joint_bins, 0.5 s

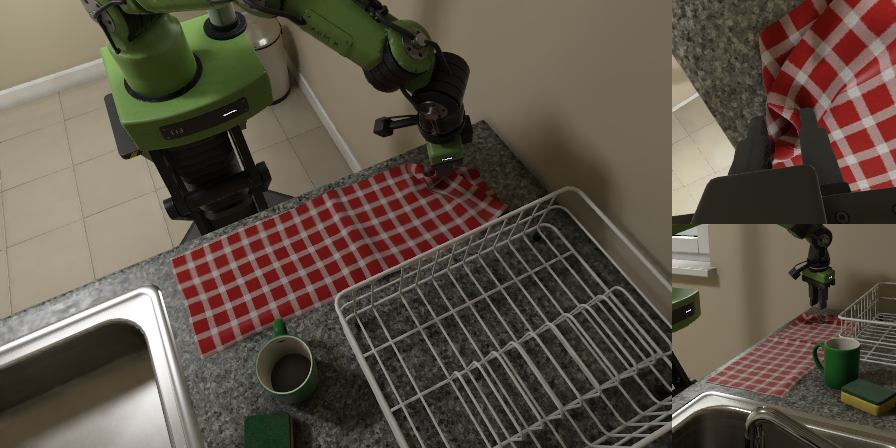R joints -34 63 9 64 -10 48 -24, 410 392 982, -9 25 -96, 93 -33 -17, 26. Torso joints 328. Camera 772 44 1598, -47 17 -87, 43 90 -5

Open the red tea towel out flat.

92 120 113 140 163 110 149 87 128
